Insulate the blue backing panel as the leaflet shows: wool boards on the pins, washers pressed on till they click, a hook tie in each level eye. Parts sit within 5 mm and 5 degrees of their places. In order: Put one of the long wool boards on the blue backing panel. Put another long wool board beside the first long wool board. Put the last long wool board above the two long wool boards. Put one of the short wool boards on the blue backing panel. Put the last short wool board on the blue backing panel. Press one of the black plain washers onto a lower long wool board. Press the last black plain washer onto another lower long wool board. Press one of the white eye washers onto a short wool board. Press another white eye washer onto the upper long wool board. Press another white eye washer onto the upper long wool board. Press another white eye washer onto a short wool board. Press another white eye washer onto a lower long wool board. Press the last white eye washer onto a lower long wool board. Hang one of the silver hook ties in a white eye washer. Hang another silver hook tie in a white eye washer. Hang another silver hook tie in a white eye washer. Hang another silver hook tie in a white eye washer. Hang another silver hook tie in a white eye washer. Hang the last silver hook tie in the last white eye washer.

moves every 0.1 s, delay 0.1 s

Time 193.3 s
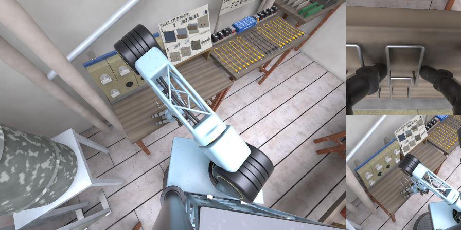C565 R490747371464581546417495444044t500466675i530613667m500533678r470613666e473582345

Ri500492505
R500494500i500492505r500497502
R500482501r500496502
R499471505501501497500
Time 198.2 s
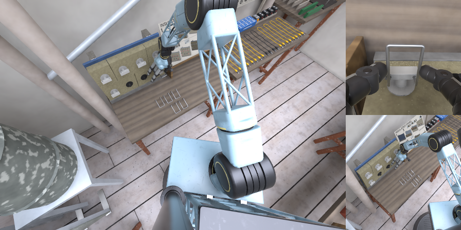C565 R480713440483598512417492445044t500466676i530600675m500533678r470597676e526559363

R500508500498500499500
R500507500t500506499m500489497
R500505500t500502500m500496499
Rt500499500m500501500
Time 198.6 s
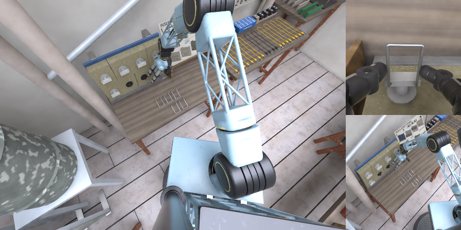C565 R480717440484598510417492445044t500466676i530600675m500533678r470597676e524562365

hold
Rt500499500m500501500
Rt500499500m500501500
Rt500497500m500503500
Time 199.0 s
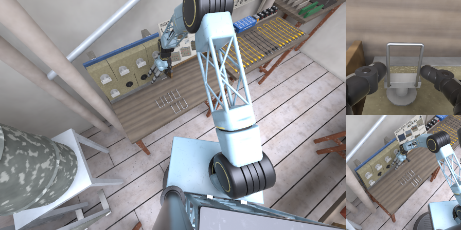C565 R480717440484598510417492445047t500464676i530600675m500535678r470597676e524562365

Rt500495500m500504500
Rt500496500i500507496r500508496
Ri500514491r500516491
Ri500514491r500516490
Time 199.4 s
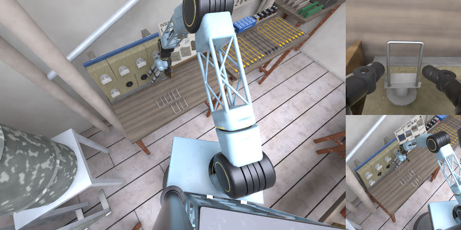C565 R480717440484598510417492445054t500461676i530601674m500538678r470598675e524562365

Ri500513491r500514491
Ri500512490r500512491
Ri500510492r500511491
Ri500507494
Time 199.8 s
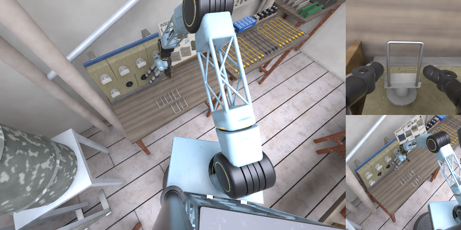C565 R480717440484598510417492445055t500460676i530617663m500539678r470617664e524562365

Rr500504496
R503495495t500501500i500501499m500499500r500505496
R509487486
R513482476501500500500i500502498
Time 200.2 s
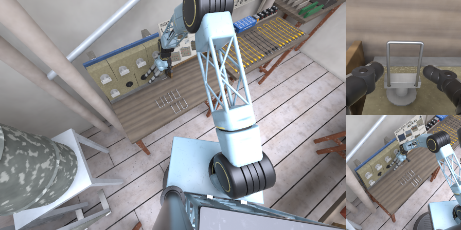C565 R480717439484598510417492445055t500460676i530623658m500539678r470621660e525561364

R514482468503500502500r500501499
R511491460506499504500
R507502452509499505500
R501513447511498506500
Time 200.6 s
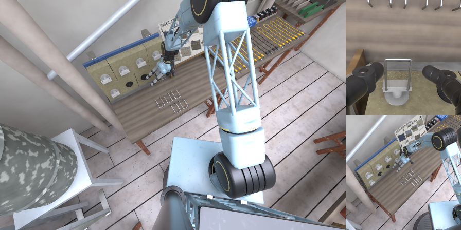C565 R485711428482597515417493445054t500461676i530623659m500538678r470625657e530549358

R496522446512498507500i500503497
R495527448513498507500e504508507
R493531448513498507500e498519514
R491533452512498507500
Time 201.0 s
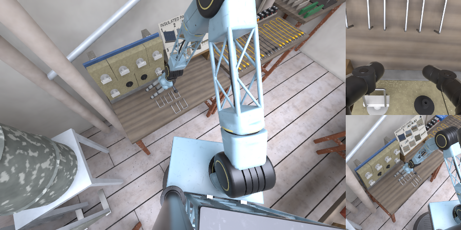C565 R484718407473591530419495442054t500461676i530623659m500538678r470625657e532547357

R489536458512498507500
R491534470510499505500
R492529483506499503500
R495520495
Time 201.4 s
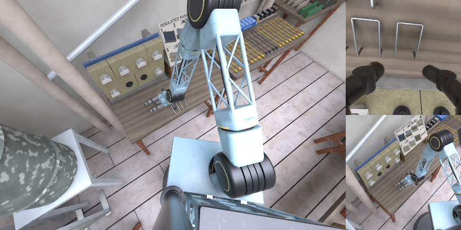C565 R480732390465583543420497439054t500461676i530622659m500538678r470625657e527561365

R498510500501500501500
hold
hold
hold
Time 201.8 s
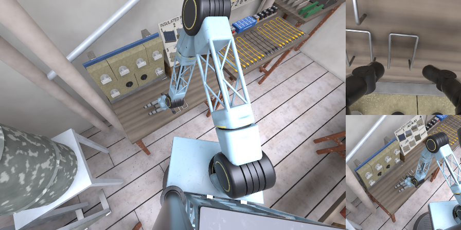C565 R478737389463581545421498439054t500461676i530622659m500538678r470625657e525567368

R496506507
R493512513
R492517514e499518508
R495518509
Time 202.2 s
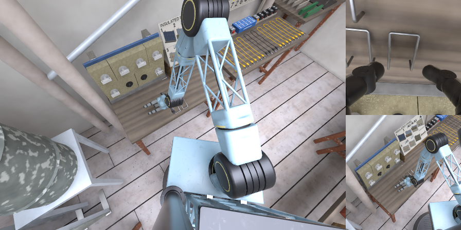C565 R477739392463581545421498439054t500461676i530622659m500538678r470625657e524569369

R498517504
R499515501501499500500
R500509500
hold
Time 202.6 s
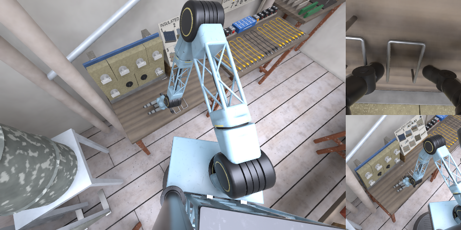C565 R475746394463581545421498439054t500461676i530622659m500538678r470625657e523576372

hold
Rt500502500i500502498m500498500
Rt500505500m500495500
Rm500495500
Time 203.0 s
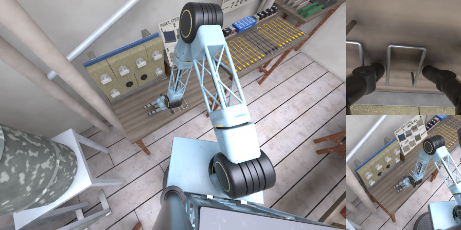C565 R475747394463581545421498439052t500461676i530622660m500537678r470625657e523577372

Rt500505500i500503497m500495500
Rt500501500m500499500
Rt500503499i500502498m500494498r500498502
Rt500506498i500499501m500489497r500494505
Rt500509498i500495504m500486497r500493506
Ri500493506m500487497r500493506
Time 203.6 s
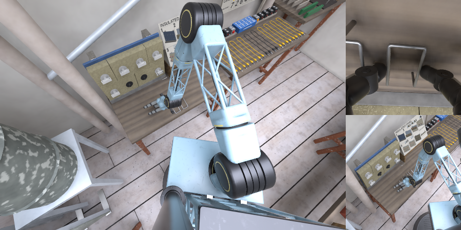C565 R475747394463581545421498439045t500465676i530620661m500533678r470623658e523577372

Rt500509498i500492506m500487497r500492506
Ri500493505r500492506
Ri500495504r500492506
Rr500492505
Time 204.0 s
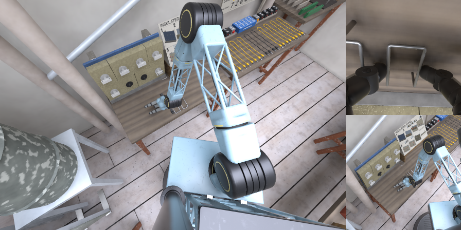C565 R475747394463581545421498438044t500465676i530611668m500532678r470613666e523577372

hold
R500494500500500500500
R499481500i500498501r500495502
R494470499497499503500i500498501r500494503
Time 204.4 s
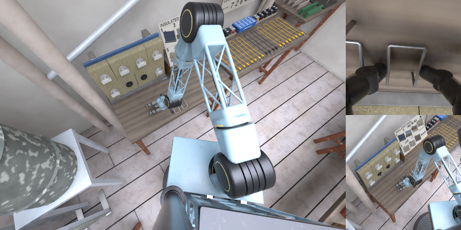C565 R475746394463581545421498439044t500465676i530610669m500532678r470605671e524577372

R487465497493496506500i500497502r500494503
R479465497489494508500i500496502r500494503e548476498
R471466497486492509500
R463467495485491510500
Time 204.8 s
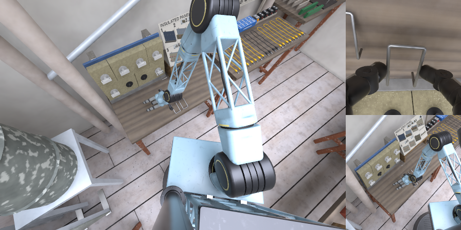C565 R470733393456582537424488436044t500465676i530606671m500532678r470599675e533566369

R457469494486490509500i500496502r500497501
R452471493488491506500i500495502
R448473492489493503500
R448476491492495499500i500496502
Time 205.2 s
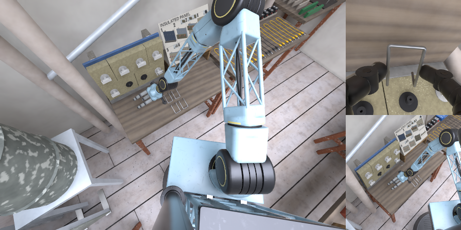C565 R454721390444582516434468432044t500465676i530601674m500532678r470594676e548564370

R453479492495498496500i500495502
R456481492497499494500
R462485493498501493500
R469488496500502492500
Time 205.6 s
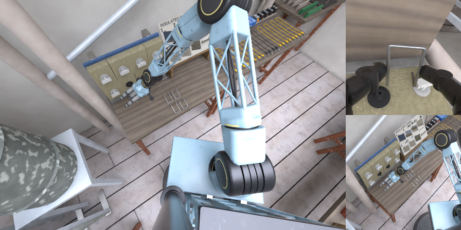C565 R435712386448585507435465432044t500465676i530595676m500532678r470594676e534558365

R473490496501502492500
R473489496502502492500
R474490497502503491500
R474492498502503490500e448489464
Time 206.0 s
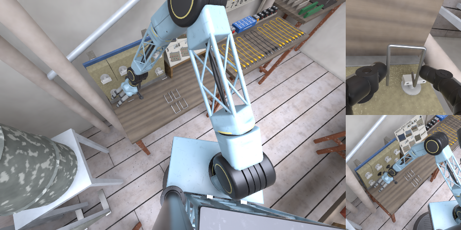C565 R423708385457590508430473434044t500465676i530594676m500532678r470594676e513551353

R474493498502504490500e453494466
R475494499503504490500e456498468
R471496501503504490500e455504469
R467498504504504489500e453511471
